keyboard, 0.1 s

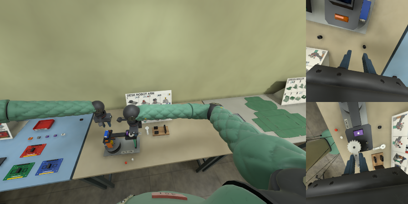R -111 621 351, 0 100 0, -10 0 99, 13. L -361 697 460, 0 100 0, -100 0 -10, 34. Base. Camera 842, 0 69 72, 100 0 0

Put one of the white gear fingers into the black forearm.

R> f2 x13
